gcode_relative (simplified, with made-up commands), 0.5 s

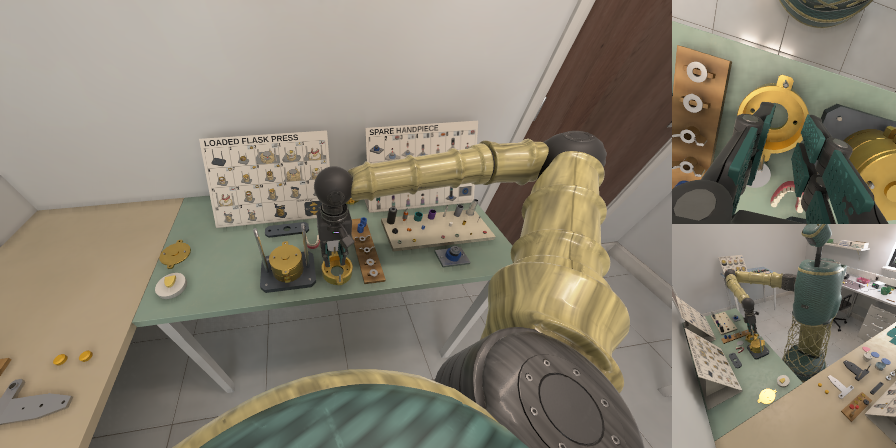R 512 -300 874, -1 1 -100, 42 91 1, 29. Base. Head -33 44. Camera 118 -47 1447, 60 -40 -70, -55 -83 0

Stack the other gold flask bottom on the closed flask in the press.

G91 G1 X2.6 Y-10.1 Z-19.4
